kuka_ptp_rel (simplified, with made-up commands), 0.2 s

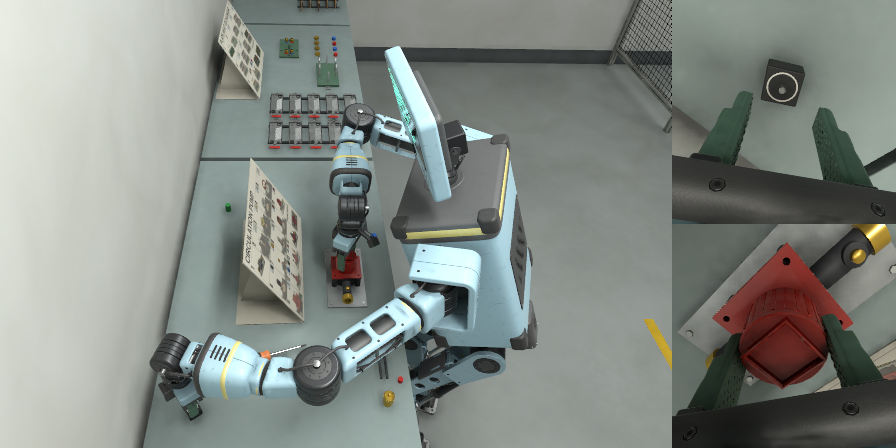R joints 122 7 -100 117 -87 78 -62, 320 33 86, 1 0 -100, 15 99 0, 59. L joints 104 60 -79 57 85 -89 52, 550 573 65, 0 0 -100, -82 57 0, 50. Torso joints 429. Base. Camera 88 1047 1260, 18 -69 -70, -95 -30 4

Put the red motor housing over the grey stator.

R: PTP_REL {A1 -0.07, A2 -0.06, A3 -0.01, A4 -0.20, A5 0.27, A6 0.15, A7 -0.30}
R: GRIP(74.6)
L: PTP_REL {A1 0.02, A2 0.11, A3 0.01, A4 0.26, A5 -0.01, A6 -0.03, A7 0.15}
